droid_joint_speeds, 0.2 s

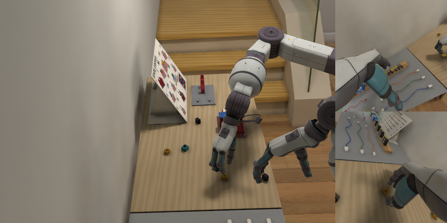R joints 137 35 -104 106 80 -47 28, 751 41 63, -1 -1 -100, 66 75 -1, 39, tips 22 28 153, 34 87 154, 9 89 154. L joints 98 63 -11 117 74 -114 31, 614 433 349, 0 0 -100, -100 0 0, 119, tips 21 14 152, 30 -130 154, 6 -130 154. Torso joints 282. Base. Camera 873 1467 1257, 5 -84 -54, -100 -2 -7

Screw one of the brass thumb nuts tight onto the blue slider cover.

[-0.05, -0.11, 0.04, -0.12, 0.10, 0.02, -0.20, 0.66, 0.000, -0.008, 0.003, 0.000, 0.010, -0.001, 0.000, 0.000, 0.000, -0.01, 0.00, 0.00, 0.00, 0.00, 0.00, 0.00, 0.00, 0.000, 0.000, 0.000, 0.000, 0.000, 0.000, 0.000, 0.000, 0.000, 0.000, 0.000, 0.000, 0.00]
